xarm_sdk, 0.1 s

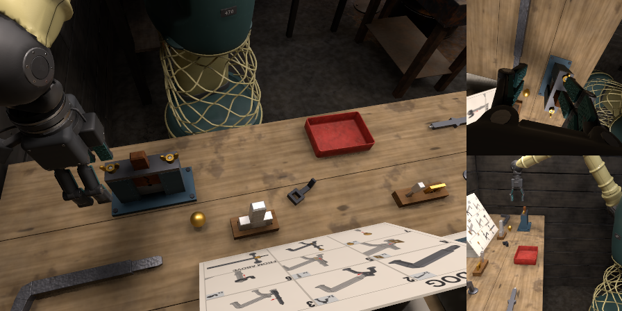R 752 -505 206, 0 1 -100, -97 24 0, 70. Base. Camera 1058 -406 629, -48 25 -84, 43 90 1
arm.set_servo_cartesian([752.3, -505.3, 205.9, -179.9, 0.3, -103.6])
arm.set_gripper_position(534)
base.move(0.0, 0.0, 0.0)

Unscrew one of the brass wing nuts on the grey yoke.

arm.set_servo_cartesian([730.8, -500.1, 202.4, -179.9, 0.4, -103.7])
arm.set_gripper_position(246)
base.move(-0.1, 0.0, 0.0)
